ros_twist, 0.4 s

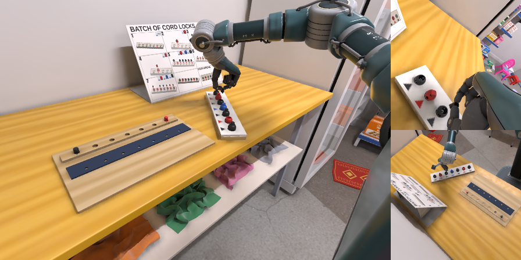R 575 -365 73, 0 0 -100, -31 -95 0, 2, tips 18 34 106, 19 56 108, 7 45 63, -10 43 56, -22 42 51. Base. Camera 138 249 367, 57 -62 -53, -71 -70 4

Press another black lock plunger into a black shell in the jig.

twist: {linear: {x: -0.001, y: 0.004, z: -0.030}, angular: {x: -0.04, y: 0.06, z: -0.02}}
gripper: {position: 0.000}
thumb: {thumb_x: 0.000, thumb_y: 0.000, thumb_z: 0.000}
index: {index_x: 0.000, index_y: 0.000, index_z: 0.000}
middle: {middle_x: 0.000, middle_y: 0.000, middle_z: 0.000}
ring: {ring_x: 0.000, ring_y: 0.000, ring_z: 0.000}
little: {little_x: 0.000, little_y: 0.000, little_z: 0.000}
cmd_vel: {linear: {x: 0.000, y: 0.000}, angular: {z: 0.000}}
